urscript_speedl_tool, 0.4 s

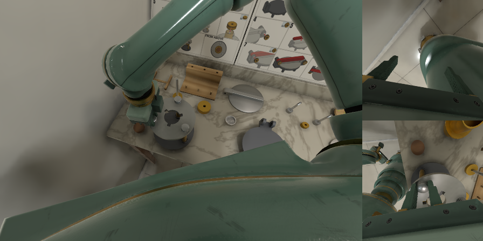R -91 389 198, 2 100 1, 17 -2 98, 24. L -240 883 -72, 0 100 0, 97 0 26, 110. Base. Head -15 64. Camera 1351, 0 90 44, 100 0 0

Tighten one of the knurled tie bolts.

speedl(in_tool([0.000, -0.001, -0.001, 0.00, 0.00, -0.13]), a=5) # right
rq_move(166) # right
speedl(in_tool([0.000, 0.000, 0.000, 0.00, 0.00, 0.00]), a=5) # left
rq_move(0) # left
set_base([0.000, 0.000, 0.000])
set_head([0.00, 0.00])
